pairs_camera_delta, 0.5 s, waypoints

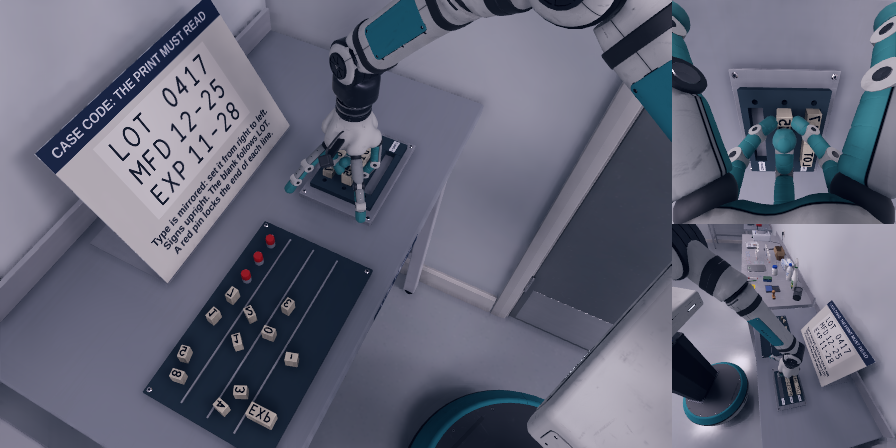R 22 -96 1019, -5 61 79, -17 -78 60, 88, tips 0 -119 127, 112 -36 129, 11 13 147, 13 -17 94, -15 -6 147. Base. Camera 849, 0 -55 -83

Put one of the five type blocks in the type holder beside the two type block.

position x=+2 y=+1 z=+10 rotation rx=+0.4 ry=-0.9 rz=+0.1 grip=-15 thumb thumb_x=+0 thumb_y=+0 thumb_z=+0 index index_x=+0 index_y=+0 index_z=+0 middle middle_x=-5 middle_y=-4 middle_z=-3 ring ring_x=+0 ring_y=+0 ring_z=+1 little little_x=+6 little_y=+4 little_z=-4 | base forward=+0 left=+0 turn_left=+0.0
